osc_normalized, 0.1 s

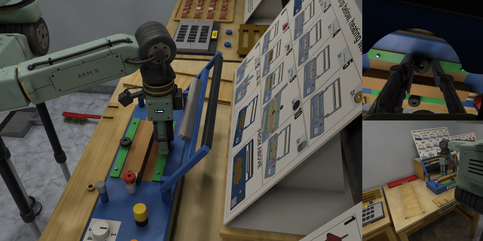R 646 -228 92, 0 0 -100, 17 -99 0, 33. Base. Camera 793 -822 660, -13 76 -64, 99 14 -4

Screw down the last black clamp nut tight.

[0.001, 0.002, 0.001, 0.000, -0.001, -0.007, 0.61, 0.000, 0.000, 0.000]
